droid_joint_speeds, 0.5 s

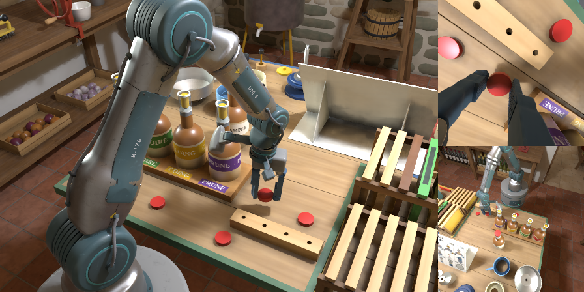R joints 43 28 118 6 37 -42, 376 -305 60, 1 8 -100, 11 99 8, 41. Torso joints 89. Base. Camera -410 -293 829, 79 9 -61, 8 -100 -4

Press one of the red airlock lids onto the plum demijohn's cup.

[-0.01, -0.35, -0.16, -0.04, 0.49, 0.20, 0.65, 0.000, 0.000, 0.000, 0.000]
